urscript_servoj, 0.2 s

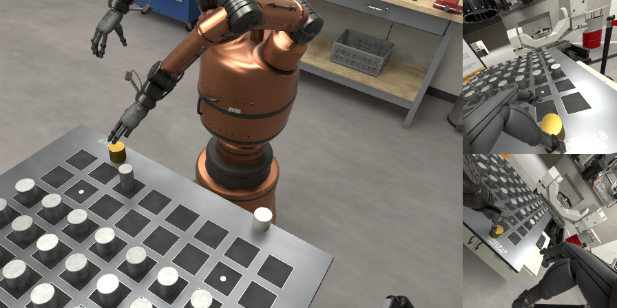R joints -44 10 -63 133 -9 1 -8, 416 -281 1164, 0 1 -100, 100 -9 -1, 81, tips 13 -10 103, 18 89 104, 3 89 105, -11 90 102. L joints -17 68 11 92 49 -33 -17, 569 -133 1004, 14 -48 -87, -96 -29 1, 75, tips 13 5 105, 20 -83 106, 5 -83 105, -9 -34 55. Torso joints 274. Camera 1228 607 1808, -65 -34 -67, -53 85 8
servoj([-0.7707, 0.1703, -1.0988, 2.3134, -0.1526, 0.0209, -0.1397]) # right
rq_move(0) # right
set_thumb([0.013, -0.010, 0.103]) # right
set_index([0.018, 0.089, 0.104]) # right
set_middle([0.003, 0.089, 0.105]) # right
set_ring([-0.011, 0.090, 0.102]) # right
servoj([-0.2928, 1.1906, 0.1872, 1.6057, 0.8491, -0.5757, -0.2952]) # left
rq_move(19) # left
set_thumb([0.013, 0.005, 0.105]) # left
set_index([0.020, -0.083, 0.106]) # left
set_middle([0.005, -0.083, 0.105]) # left
set_ring([-0.009, -0.034, 0.055]) # left
set_torso([0.274])

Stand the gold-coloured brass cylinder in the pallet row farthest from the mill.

servoj([-0.7762, 0.1692, -1.1043, 2.3142, -0.1531, 0.0213, -0.1394]) # right
servoj([-0.2771, 1.2488, 0.1917, 1.5784, 0.7930, -0.5829, -0.2648]) # left
rq_move(18) # left
set_thumb([0.013, 0.005, 0.104]) # left
set_index([0.020, -0.083, 0.105]) # left
